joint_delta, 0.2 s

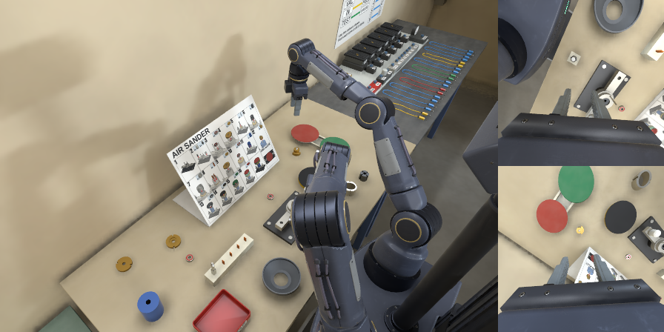R joints 9 45 8 29 -27 104 -57, 597 -377 241, 0 0 -100, -72 70 0, 48. L joints -43 36 17 96 -23 70 4, 310 -100 147, 1 3 -100, 91 40 2, 38. Torso joints 480. Base. Camera 89 508 969, 44 -54 -72, -77 -63 -1

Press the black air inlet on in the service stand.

L474473464533527482657501
